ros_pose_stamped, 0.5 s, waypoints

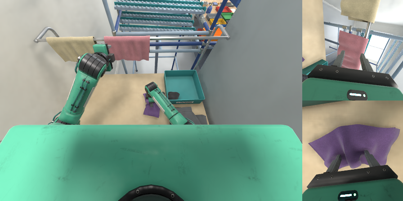R 530 1 31, 0 0 -100, -100 -9 0, 76. L 594 218 474, 91 1 -41, 41 0 91, 50. Base. Head 0 62. Camera 119 2 830, 47 0 -88, 0 -100 0
right_pose: {position: {x: 0.5304, y: 0.0008, z: 0.0313}, orientation: {x: -0.738, y: 0.674, z: 0.002, w: 0.000}}
right_gripper: {position: 0.0759}
left_pose: {position: {x: 0.5938, y: 0.2183, z: 0.4742}, orientation: {x: 0.589, y: 0.598, z: 0.388, w: 0.381}}
left_gripper: {position: 0.0502}
base: {forward: 0.0000, left: 0.0000, turn_left: 0.000}
head: {pan: -0.001, tilt: 1.082}

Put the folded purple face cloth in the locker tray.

right_pose: {position: {x: 0.5320, y: -0.0159, z: 0.0315}, orientation: {x: -0.739, y: 0.674, z: 0.001, w: 0.000}}
left_pose: {position: {x: 0.5937, y: 0.2183, z: 0.4743}, orientation: {x: 0.587, y: 0.599, z: 0.386, w: 0.383}}
base: {forward: 0.0000, left: 0.0000, turn_left: 0.001}
head: {pan: -0.002, tilt: 1.082}
